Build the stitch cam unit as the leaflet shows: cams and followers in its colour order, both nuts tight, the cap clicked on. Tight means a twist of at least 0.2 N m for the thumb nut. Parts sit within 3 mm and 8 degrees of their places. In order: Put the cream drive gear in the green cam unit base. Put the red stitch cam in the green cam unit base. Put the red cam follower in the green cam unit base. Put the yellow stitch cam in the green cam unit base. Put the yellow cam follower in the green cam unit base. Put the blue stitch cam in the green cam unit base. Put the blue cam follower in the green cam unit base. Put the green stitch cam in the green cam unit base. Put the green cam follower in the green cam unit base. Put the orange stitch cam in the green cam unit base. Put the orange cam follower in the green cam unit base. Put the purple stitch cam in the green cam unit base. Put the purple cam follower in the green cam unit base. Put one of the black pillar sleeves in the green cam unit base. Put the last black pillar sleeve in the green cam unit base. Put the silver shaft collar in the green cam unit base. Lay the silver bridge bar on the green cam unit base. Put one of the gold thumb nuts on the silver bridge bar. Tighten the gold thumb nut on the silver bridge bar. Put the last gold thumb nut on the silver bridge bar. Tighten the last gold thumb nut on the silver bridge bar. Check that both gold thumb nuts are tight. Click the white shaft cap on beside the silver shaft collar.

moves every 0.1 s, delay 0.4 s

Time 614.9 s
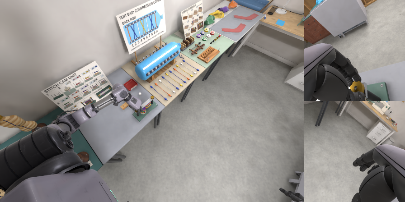C562 R630646213500600500570500571096t515488623i526605624m505606625r484606622l460602603e574612124 L472696335499600500409500541017t515470624i522439625m505438625r488458556l472460551e400633290 E545562

hold
hold
L501500501500509500500
L501500501500517500500
L501500501500522500500
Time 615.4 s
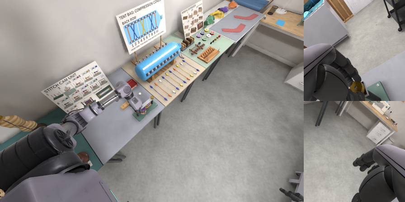C562 R630646213500600500570500571096t515488623i526605624m505606625r484606622l460602603e574612124 L472696335500600500425500566017t515470624i522439625m505438625r488458556l472460551e407636292 E545562

L501499501500521501500
L501500501500514501500
hold
hold
hold
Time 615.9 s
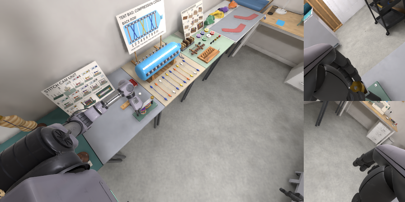C562 R630646213500600500570500571096t515488623i526605624m505606625r484606622l460602603e574612124 L472696336500600500442500582017t516470624i522439625m505438625r488458556l472460551e416639294 E545562

Lt500484495i499508497m500507497
Lt500499500i500501500m500501500
Lt500501500i500499500m500499500
hold
Lt499500500m500499500
Lt499501500i500499500m500499500
Lt499504500i500495500m500495500
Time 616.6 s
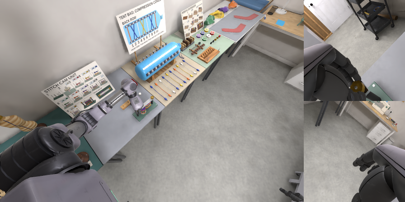C562 R630646213500600501570500571096t515488623i526605624m505606625r484606622l460602603e574612124 L473696336499600500449499586021t517472625i522436626m505437625r488458556l472460551e418639294 E545562

Lt499508499i501490499m500491499r500502505l500501504
Lt499509500i501489500m500490500r500502506l501503505
Lt499505500i501494500m500494500r500502506l501502506
Lr500500505l500501504
Lr500500504l500500503
L500500500500496500500l500500502
L500500500500489500500
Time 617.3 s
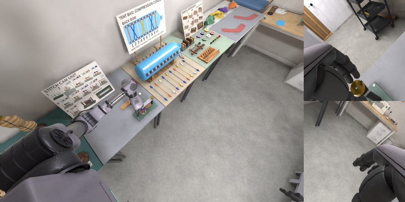C562 R630646213500600501570500571096t515488623i526605624m505606625r484606622l460602603e574612124 L473696336499600500449499586037t516480624i523427625m505428625r489459560l473461554e418639294 E545562

L500500501500479500500
L500500501500469500500
L500499500500463499500
L499500499501461499500
L499500499501460499500
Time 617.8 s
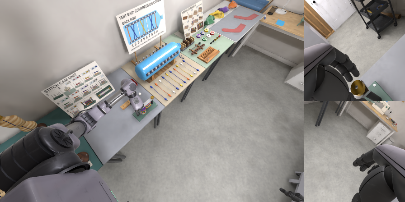C562 R630645213500600501570500571096t515488623i526605624m505606625r484606622l460602603e574612124 L473696336499600500440499580041t515481624i523425626m505426625r489460566l473462559e413638293 E545562

L500500499500460499500
L500500500500460499500
L501500500500460500500
L500500499501460500500
L501500499501460500500
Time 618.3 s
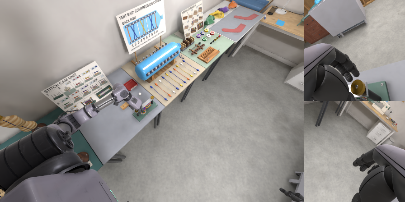C562 R630646213500600501570500571096t515488623i526605624m505606625r484606622l460602603e574612124 L472696336498600500406499534041t515481624i523425626m505426625r489460566l473462559e398633288 E545562

L500500499501464499500
L501500500501471499500
L500500500501482500500
L500500500501491501500
hold
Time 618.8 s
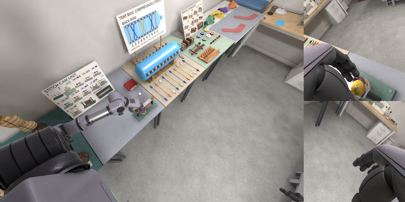C562 R630646213500600501570500571096t515488623i526605624m505606625r484606622l460602603e574612124 L472696336499600498406498466041t515481624i523425626m505426625r489460566l473462559e392634274 E545562

hold
Lt500496500i500504500m500503500
Lt500495500i499506500m500505500
Lt500495500
Lt500496500i499506500m500505500
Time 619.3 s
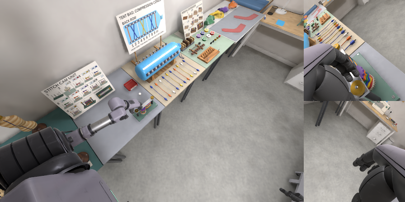C562 R630646213500600501570500571096t515488623i526605624m505606625r484606622l460602603e574612124 L472696336500600499420499440041t515481624i523425626m505426625r489460566l473462559e396639265 E545562

Lt500496500i499506500m500505500
Lt500496500i499506500m500505500
Lt500496500i499506500m500505500
Lt500495500i500502500m500505500
Lt499500500m500505500
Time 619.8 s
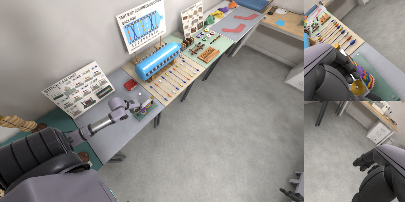C562 R630646213500600501570500571096t515488623i526605624m505606625r484606622l460602603e574612124 L472696336500600499420499440028t515476624i522433626m505432625r489460566l473462559e396639265 E545562

Lt500493498i500506498m500502499
Lt502481494i499512496m500507496r500500498l500500498
Lt502477492i499514495m500509495r500500497
Li499513496l500500497
Lt502478493i499514496m500510496r500500497
Lr500500497l500500498
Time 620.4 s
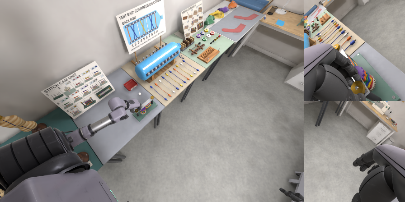C562 R630646213500600501570500571096t515488623i526605624m505606625r484606622l460602603e574612124 L472696336500600499420499440019t515472624i522437626m505437625r489460565l473462559e396639265 E545562

Lt502477492i499514495m500511495l500500498
Lt502476492i499514495r500500497l500500498
Ll500499498
Lt503473490i499516494m500512495r500499497l500499498
Lt503470488i499517494m500514494l500499498
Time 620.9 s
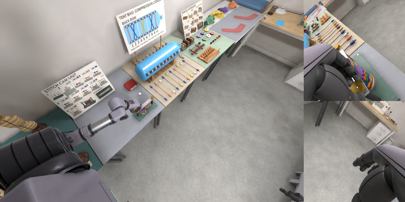C562 R630645213500600501570500571096t515488623i526605624m505606625r484606622l460602603e574612124 L473696336500600499420499440018t515471624i522438626m505438625r489460561l473462555e396639265 E545562

Lr500499498l500499498
Lr500499499
Lr500499499l500499499
L500500500500502500500
L499500500500506500500
L499500500500509500500
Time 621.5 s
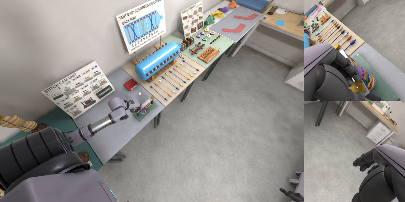C562 R630645213500600501570500571096t515488623i526605624m505606625r484606622l460602603e574612124 L473696336500600499420499440017t515470624i522438626m505438625r488459557l472461552e396639265 E545562

L499500500500510500500
L500500500500510500500
L500500500500510500500
L500500500499508500500
hold
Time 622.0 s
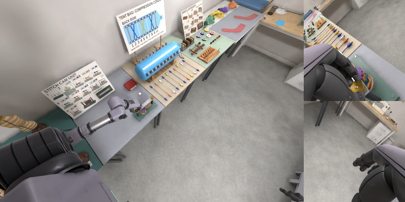C562 R630645213500600501570500571096t515488623i526605624m505606625r484606622l460602603e574612124 L472696336500600500415500447017t516470624i522438626m505438625r488458556l472460551e394638267 E545562

hold
L500500500
hold
L500500500500503500500
L500500500500507500500t500471488i499518493m500513494r500499500
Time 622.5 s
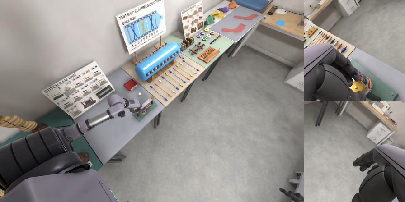C562 R630646213500600501570500571096t515488623i526605624m505606625r484606622l460602603e574612124 L472696336500600499409499458017t517470624i522438626m505438625r488458556l472460551e393635271 E545562

L500500500500509500500
L500500500500510500500
L500500500500510500500
L500500500500510500500
L500500500500508500500
L500500500500505500500
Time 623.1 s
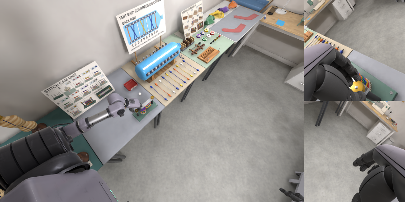C562 R630646213500600501570500571096t515488623i526605624m505606625r484606622l460602603e574612124 L472696336500600499406500466017t517470624i522438626m505439625r488457556l472460551e392634273 E545562

Lt499471488
hold
hold
L500500500500504500500
L500500500500508500500
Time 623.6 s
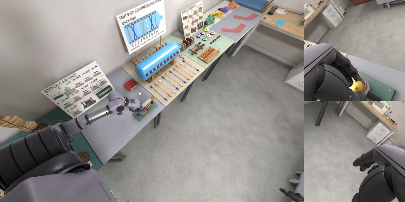C562 R630646213500600501570500571096t515488623i526605624m505606625r484606622l460602603e574612124 L472696336500600499402500478017t517470624i522438626m505439625r488457556l472460551e391633277 E545562

L500500500500510500500
L500500500500511500500t498471488
L500500500500511500500
L500500500500510500500
hold
L500500500500503500500
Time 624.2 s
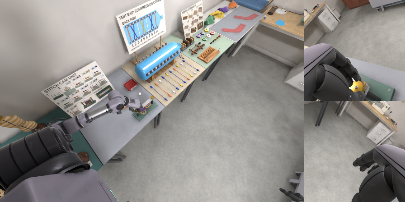C562 R630646213500600501570500571096t515488623i526605624m505606625r484606622l460602603e574612124 L473696336500600499401500486017t517470624i522438626m505439625r488457556l472460551e391632279 E545562

hold
hold
L500500500500505501500
L500499500500509500500
L500500500500510500500
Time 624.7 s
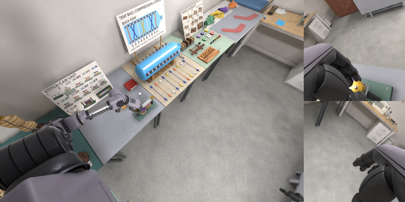C562 R630646213500600501570500571096t515488623i526605624m505606625r484606622l460602603e574612124 L472696336500600499400500498017t517470624i522438626m505439625r488457556l472460551e392631282 E545562

L500500501500510500500t497471488
L500500501500511500500
L500500501500510500500
L501500501500507500500
hold
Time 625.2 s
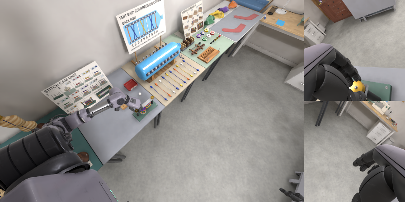C562 R630646213500600501570500571096t515488623i526605624m505606625r484606622l460602603e574612124 L472696336500600500401500510017t517470624i522438626m505439625r488457556l472460551e393631285 E545562

hold
hold
L500500500500504500500
L500500500500508500500
L500500500500511500500
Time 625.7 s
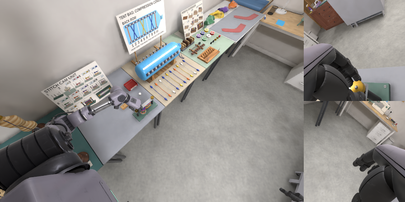C562 R630646213500600501570500571096t515488623i526605624m505606625r484606622l460602603e574612124 L473696336500600500402500520018t516471624i522438626m505439625r488457556l472460551e395631286 E545562

L500500499500511500500t504472489i499519493m500510495
L500500499500511501500
L500500499500510501500
hold
Lt504471489m500509496
hold
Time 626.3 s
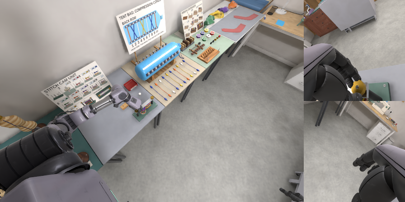C562 R630646213500600501570500571096t515488623i526605624m505606625r484606622l460602603e574612124 L473696336500600500405500531016t510470623i522438626m505441624r488457556l472460551e397632288 E545562

hold
Lt502485496i499510497m500504498
Lt499500500i500501500m500500499
Lt499500500i500499500m500499500
L499500498500501500500t499500500m500499500
Lt500500499i500499500m500499500
Lm500499500
Lt500504499i500495499m500495499
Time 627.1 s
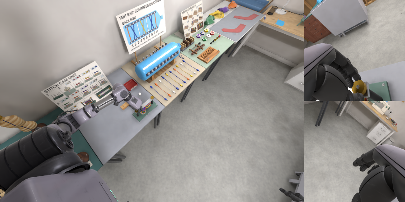C562 R630645213500600501570500571096t515488623i526605624m505606625r484606622l460602603e574612124 L473696336499600500408499539019t512472624i522436626m505440624r488457556l472460551e399633289 E545562

Lt502508500i501492499m500489500r500502504l500501504
Lt502510500i501491499m500485500r500501505
Lt502505501m500491501r500501505l500501505
Lm500497501r500501505l500501504
Lr500501505l500501504
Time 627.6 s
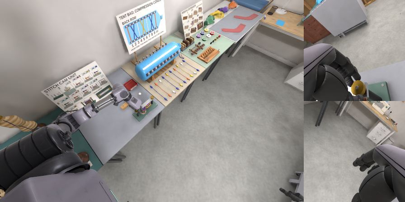C562 R630646213500600501570500571096t515488623i526605624m505606625r484606622l460602603e574612124 L473696336499600500408499540025t512475623i522433626m505436624r488457556l472460551e399633289 E545562

L500501500500496500500t501499500r500501504
L500501500500488500500
L500501500500478500500
L500500501500469500500
L500500500500463500500
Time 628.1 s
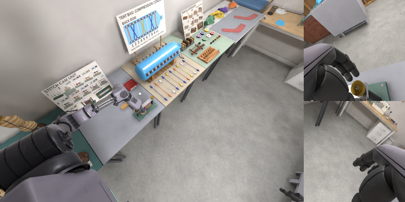C562 R630645213500600501570500571096t515488623i526605624m505606625r484606622l460602603e574612124 L473696336499600500408499538041t514481624i523425625m505425625r489459565l473462559e399633289 E545562

L500500500500461500500
L500500499501459500500
L500499500501459500500
L501499499501464500500
L501499500501471500500
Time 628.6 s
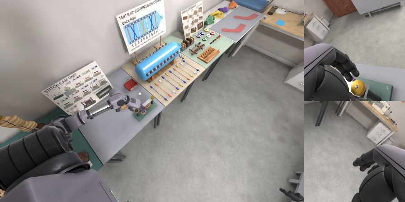C562 R630646213500600501570500571096t515488623i526605624m505606625r484606622l460602603e574612124 L472696336499600499400499493041t515481624i523425625m505425625r489460566l473462559e393632283 E545562

L500500500501481500500t500497500i500503500m500503500
L500500499501491500500t500496500i500505500m500505500
Lt500496500m500505500
Lt500496500i500505500m500505500
Lt500497500i500504500m500505500
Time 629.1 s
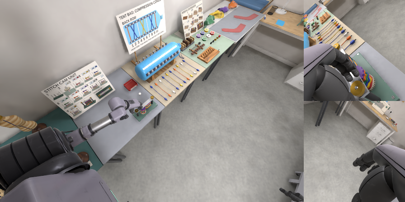C562 R630645213500600500570500571096t515488623i526605624m505606625r484606622l460602603e574612124 L473696336500600499424499435040t515480624i523426625m505426625r489460566l473462559e397640264 E545562

Lt500497500i500504500m500505500
Lt500496500i500505500m500505500
Lt500496500m500505500
Lt500496500i500505500m500503500
Lt500501500i500505500m500500499
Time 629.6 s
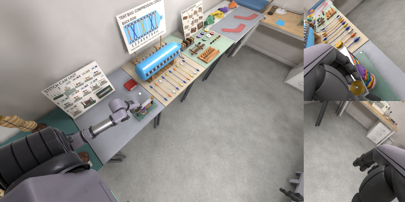C562 R630646213500600501570500571096t515488623i526605624m505606625r484606622l460602603e574612124 L473696335500600499425499433027t515475624i522433625m505433625r489460566l473462559e398640262 E545562

Lt500495499i500502499m500504498
Lt501483495i499507497m500509496r500500498l500500498
Lt502477492i499510496m500512495r500500497
Lt502479493m500511496l500500498
Lr500500497l500500498
L500500500500507500500m500512496r500500497l500500498
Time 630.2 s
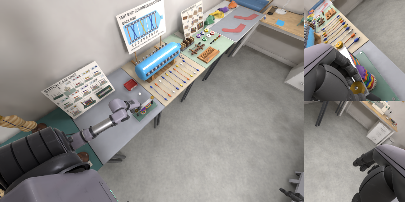C562 R630646213500600501570500571096t515488623i526605624m505606625r484606622l460602603e574612124 L473696335500600499425499434019t515472624i522437625m505437625r489460566l473462559e398641262 E545562

L500500500500518500500l500500498
L499500501500526500500t501479493i499511497m500512495r500500497l500500498
L499500500500529500500t500475491i499512496m500513494l500499498
L499500499499524500500t499472489i499514495m500513494r500499497l500499498
L500500499499513500500t498471488i499516494l500499498
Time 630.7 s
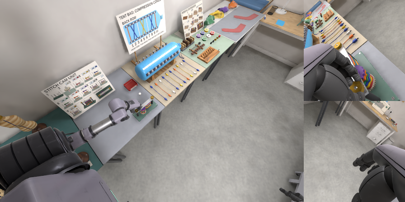C562 R630645213500600501570500571096t515488623i526605624m505606625r484606622l460602603e574612124 L473696335500600499421499438018t516470624i522438625m505438625r489460561l473462555e397640263 E545562

Li499517494r500499498l500499498
Lt499472489r500499499
hold
L501500497499503500500
L501500496500510500500
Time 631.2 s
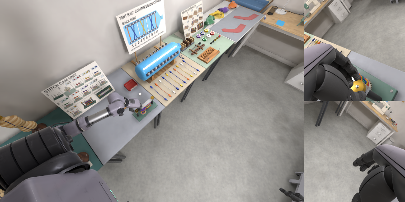C562 R630646213500600501570500571096t515488623i526605624m505606625r484606622l460602603e574612124 L472696336499600500405499470017t517470624i522436625m505440625r488459557l473461552e392634275 E545562

L501500496500515500500
L501500495499518500500
L501500495499518500500
L501500494499518500500t498472489r500499499l500499499
L501500494499514500500
hold
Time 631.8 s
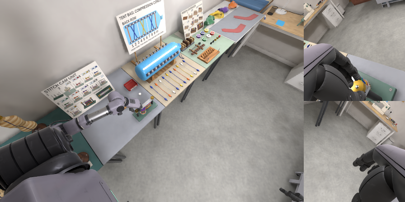C562 R630646213500600501570500571096t515488623i526605624m505606625r484606622l460602603e574612124 L472696336499600500402499481017t517470624i522436625m505440625r488458556l472460551e391633278 E545562

L501500494499503499500
hold
hold
hold
L501500494498507500500t496472489m500511495
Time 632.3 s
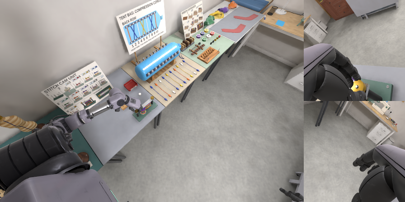C562 R630646213500600501570500571096t515488623i526605624m505606625r484606622l460602603e574612124 L472696336499600501400499505017t517470624i522436625m505440625r488457555l472459550e393631283 E545562

L501500494498514500500
L500501494499518500500
L500501494499519500500
L499501494499519501500
L499500494499518501500
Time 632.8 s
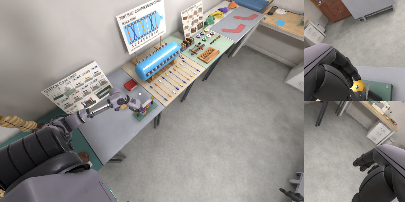C562 R630646213500600501570500571096t515488623i526605624m505606625r484606622l460602603e574612124 L473696336500600500401500511017t517470624i522436625m505440625r488457555l472459550e393631284 E545562

L499500493498511501500
L499501493498505500500
hold
hold
L498501493499507501500
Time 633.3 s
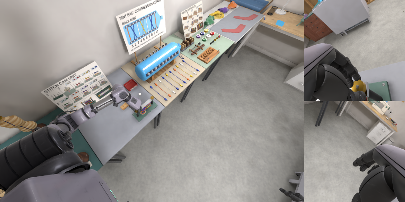C562 R630646213500600501570500571096t515488623i526605624m505606625r484606622l460602603e574612124 L473696336499600501408499540017t517470624i522436625m505440625r488457555l472459550e398633289 E545562

L498501493499513501500
L498501493499516501500t495472489m500510495
L497501493498516501500
L497501493498515501500
L499500498500514501500i499513495m500515493
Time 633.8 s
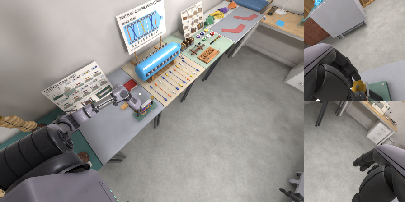C562 R630645213500600501570500571096t515488623i526605624m505606625r484606622l460602603e574612124 L473696336500600501411499546017t517470624i522436625m505440625r488457555l472459550e400633289 E545562

L500501498500510501500
hold
Lt500472488i499510496
hold
L500500499500502500500
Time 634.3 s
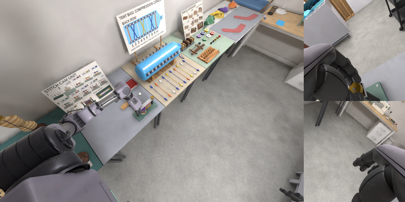C562 R630646213500600501570500571096t515488623i526605624m505606625r484606622l460602603e574612124 L472696335499600500424499565016t513470624i522441624m505437626r488457555l472459550e406635291 E545562

L500500500500506500500
L500501500500511500500
L500501500500514501500
L500500500500515501500
L500500500500515501500t498473489m500518492
L502500501500514500500i500506498
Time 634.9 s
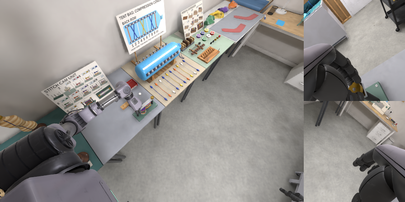C562 R630646213500600501570500571096t515488623i526605624m505606625r484606622l460602603e574612124 L472696335500600500427499568016t514470623i522441624m505437626r488457555l472459550e406636292 E545562

L503500501500509500500
hold
hold
Lt498480493i500504498m500514494
Lt499493498i500501499m500505498
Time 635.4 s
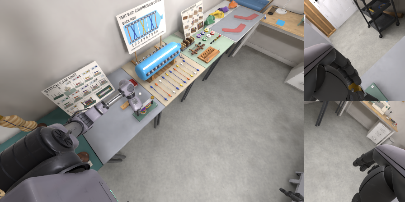C562 R630646213500600500570500571096t515488623i526605624m505606625r484606622l460602603e574612124 L471696334499600500445499584013t515469623i521444623m505437626r488457555l472459550e414638293 E545562

Lt500501500i500499500m500499500
hold
Lt499500500i500499500m500499500
L502500500t498500500i500499500m500499500
Lt498502499i500497500m500497499
Lt498506500i501491501m500493500r500501503l500501502
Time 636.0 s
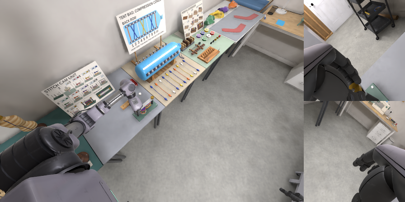C562 R630646213500600501570500571096t515488623i526605624m505606625r484606622l460602603e574612124 L471696335499600500448500585017t517471623i521442623m505435626r488457555l472459550e415639293 E545562

Lt497511501i501486502m500491500r500503506l500501504
Lt498513501i501487502m500492500r500502507l500501504
Lt499507501i501491501r500502506l500501505
Lt500501500r500500504l500501504
Lt501498500r500500503l500501504
Ll500501503
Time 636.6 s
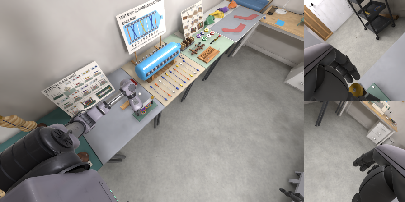C562 R630645213500600501570500571096t515488623i526605624m505606625r484606622l460602603e574612124 L472696335500600500448500585036t515480624i523430625m505427626r488459560l472460553e415639293 E545562

hold
hold
L500496500500499500500
L500492500500498500500
L500487501500496500500
L501485501500495500500
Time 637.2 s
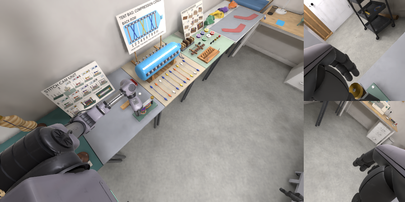C562 R630646213500600501570500571096t515488623i526605624m505606625r484606622l460602603e574612124 L472696335499600500448499585044t515483624i523424625m505424626r489460566l473462560e415639293 E545562

L503486503500491500500
L505489505500487500500
L507494507500483500500
L509497509500481500500
L509500509500480500500
